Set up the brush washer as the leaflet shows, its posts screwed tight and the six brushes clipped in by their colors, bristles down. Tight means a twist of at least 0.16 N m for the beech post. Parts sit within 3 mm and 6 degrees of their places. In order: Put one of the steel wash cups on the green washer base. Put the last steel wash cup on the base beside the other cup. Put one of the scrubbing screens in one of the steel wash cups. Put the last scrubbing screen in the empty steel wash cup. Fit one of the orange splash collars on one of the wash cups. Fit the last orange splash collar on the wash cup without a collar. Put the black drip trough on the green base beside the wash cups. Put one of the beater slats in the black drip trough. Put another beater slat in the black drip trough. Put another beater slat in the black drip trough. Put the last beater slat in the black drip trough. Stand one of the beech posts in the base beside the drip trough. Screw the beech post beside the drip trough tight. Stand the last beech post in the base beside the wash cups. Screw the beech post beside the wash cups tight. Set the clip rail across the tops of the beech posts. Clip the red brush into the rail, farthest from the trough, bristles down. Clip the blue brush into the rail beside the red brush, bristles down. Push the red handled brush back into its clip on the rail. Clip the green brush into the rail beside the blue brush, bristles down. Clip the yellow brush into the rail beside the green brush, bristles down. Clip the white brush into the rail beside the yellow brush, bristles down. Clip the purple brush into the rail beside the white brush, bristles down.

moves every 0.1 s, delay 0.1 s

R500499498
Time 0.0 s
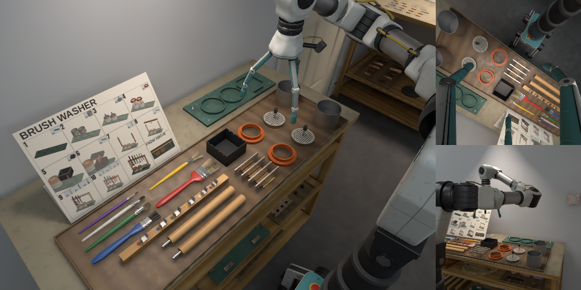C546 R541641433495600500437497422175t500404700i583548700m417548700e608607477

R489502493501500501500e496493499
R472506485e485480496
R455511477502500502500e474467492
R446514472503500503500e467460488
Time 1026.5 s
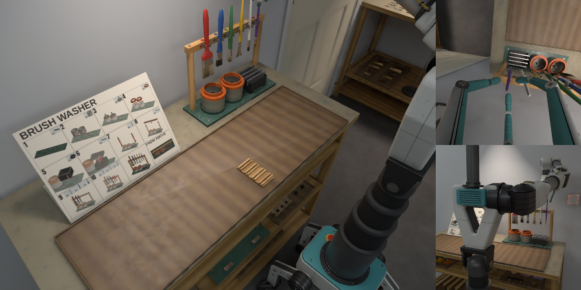C546 R538621559493599514410500457041t500473700i523513700m477514700e618580517

R504472495506500506500
R504474494506500505500t500498500i502501500m498501500
R505476491506500505500
R507478487505500504500t500498500i502501500m498501500
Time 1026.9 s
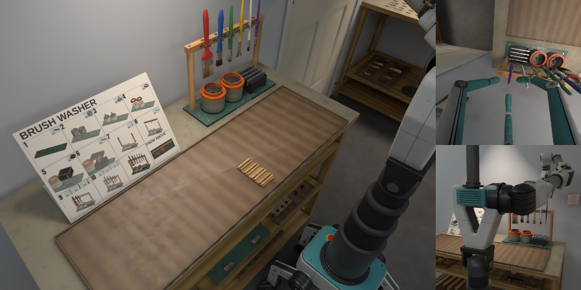C546 R538612558487597520410497457045t500471700i525514700m475515700e624577519

R510482481504500504500t500498500i502501500m498501500
R513485475504500504500
R514490467t500497500i503502500m497502500e526498509
R516494460502500502500t500498500i502501500m498501500e528492507
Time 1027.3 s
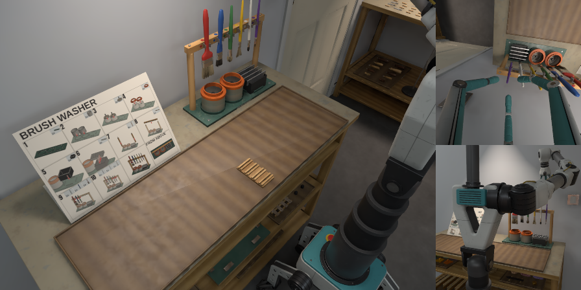C546 R541607553482595525410495457049t500469700i527516700m473516700e630576521

R517498453t500495500i504502500m496502500e530486504
R518501448
R517505447500500500500e525486501
R514507449
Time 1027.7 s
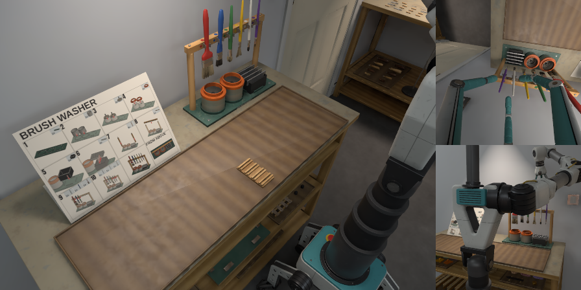C546 R547606539481594527410494457059t500464700i531518700m469518700e639572523

R512508454
R510508459e509498501
R507507468
R505505476e506495499
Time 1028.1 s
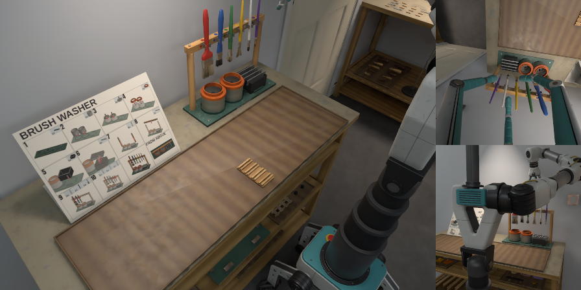C546 R551609525481594527410494457059t500463700i531518700m469518700e644570523

R503502485
hold
hold
hold
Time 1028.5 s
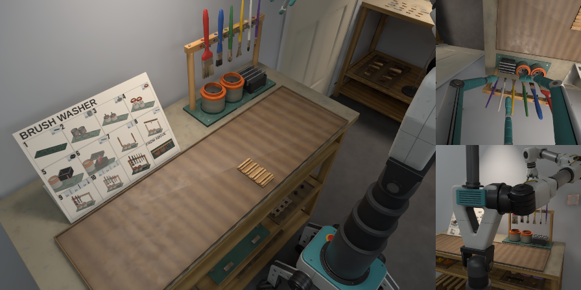C546 R552610521481594527410494457059t500463700i531518700m469518700e645568522

hold
R500499498
hold
hold
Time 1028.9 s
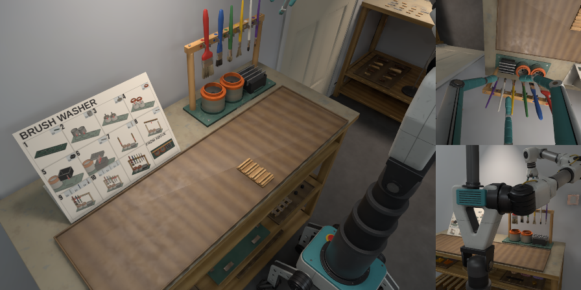C546 R552610521481595526410494457059t500463700i531518700m469518700e645568522

hold
hold
hold
hold
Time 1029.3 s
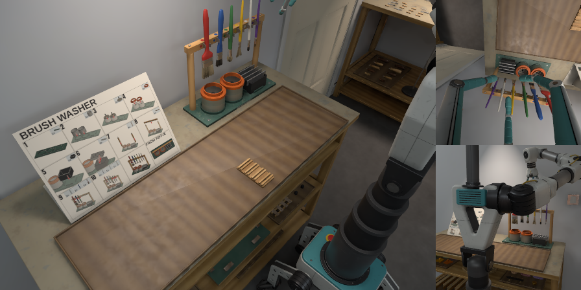C546 R552610521481595526410494457059t500463700i531518700m469518700e645568522

hold
hold
hold
hold
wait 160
done
